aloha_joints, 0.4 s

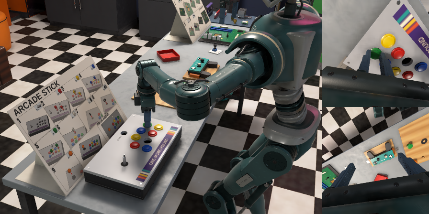R joints -23 134 45 117 131 -83 51, 353 -222 1146, 0 0 -100, 0 100 0, 110. L joints 68 88 -76 121 -95 83 -105, 340 393 922, 1 0 -100, -67 75 0, 23. Torso joints 401. Base. Camera -300 1214 1629, 49 -69 -53, -81 -58 1
[1.181, 1.539, -1.334, 2.112, -1.664, 1.441, -1.835, 0.21, -0.400, 2.335, 0.783, 2.048, 2.291, -1.450, 0.882, 1.00, 0.401, 0.000, 0.000, 0.000]

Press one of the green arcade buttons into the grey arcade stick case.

[1.186, 1.538, -1.329, 2.110, -1.651, 1.453, -1.838, 0.35, -0.400, 2.335, 0.783, 2.048, 2.291, -1.449, 0.882, 1.00, 0.401, 0.000, 0.000, 0.000]
